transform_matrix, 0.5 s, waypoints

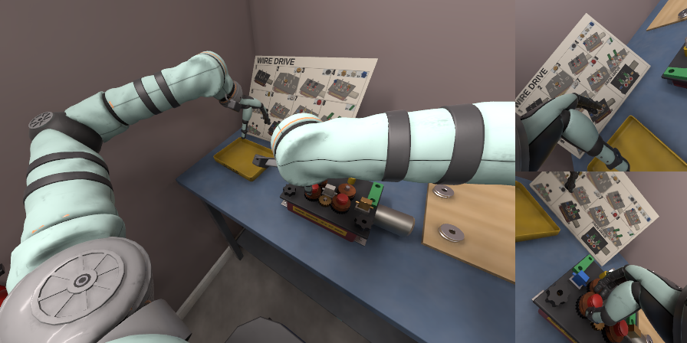R 454 122 98, 0 0 -100, 100 -6 0, 26, tips 13 20 104, 20 58 105, 6 59 105. L 554 344 142, 0 0 -100, -97 22 0, 81, tips 13 10 103, 20 -89 104, 5 -90 105. Base. Camera 191 53 415, 54 47 -70, 55 -83 -13
right matrix: 0.056 0.998 -0.003 0.454 0.998 -0.056 0.003 0.122 0.003 -0.004 -1.000 0.098; gripper: 0.026; thumb: 0.013 0.020 0.104; index: 0.020 0.058 0.105; middle: 0.006 0.059 0.105
left matrix: -0.225 -0.974 -0.002 0.554 -0.974 0.225 -0.004 0.344 0.005 0.001 -1.000 0.142; gripper: 0.081; thumb: 0.013 0.010 0.103; index: 0.020 -0.089 0.104; middle: 0.005 -0.090 0.105
base: 0.000 0.000 0.000

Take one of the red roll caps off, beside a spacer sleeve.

right gripper: 0.000; thumb: 0.015 0.047 0.096; index: 0.019 0.044 0.102; middle: 0.005 0.044 0.101
left matrix: -0.225 -0.974 -0.002 0.554 -0.974 0.225 -0.004 0.344 0.004 0.001 -1.000 0.142
